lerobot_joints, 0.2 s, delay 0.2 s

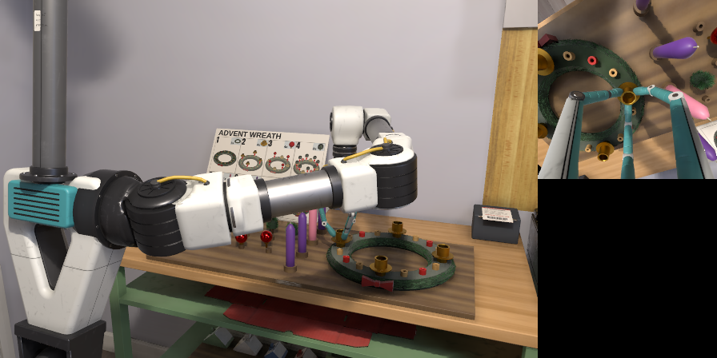R joints 115 62 -98 83 -84 97 164, 589 -378 921, 0 0 -100, 81 59 0, 23, tips 0 -16 199, 16 10 199, -15 11 199. Torso joints 230. Base. Camera -540 -656 1371, 89 38 -25, 39 -92 -1
{"j1.pos": 115.0, "j2.pos": 62.2, "j3.pos": -98.1, "j4.pos": 82.7, "j5.pos": -83.7, "j6.pos": 97.1, "j7.pos": 164.5, "grip.pos": 13, "thumb_x.pos": 0.0, "thumb_y.pos": -15.8, "thumb_z.pos": 198.6, "index_x.pos": 16.4, "index_y.pos": 10.1, "index_z.pos": 199.0, "middle_x.pos": -14.6, "middle_y.pos": 10.8, "middle_z.pos": 198.5, "t1.pos": 229.9, "forward.pos": 0.0, "left.pos": 0.0, "turn_left.pos": 0.0}

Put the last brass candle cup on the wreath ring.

{"j1.pos": 114.5, "j2.pos": 62.2, "j3.pos": -97.3, "j4.pos": 82.6, "j5.pos": -84.1, "j6.pos": 97.4, "j7.pos": 149.1, "grip.pos": 14, "thumb_x.pos": 0.0, "thumb_y.pos": -17.2, "thumb_z.pos": 198.7, "index_x.pos": 17.4, "index_y.pos": 10.4, "index_z.pos": 199.0, "middle_x.pos": -15.7, "middle_y.pos": 11.8, "middle_z.pos": 198.6, "t1.pos": 229.9, "forward.pos": 0.0, "left.pos": 0.0, "turn_left.pos": 0.0}
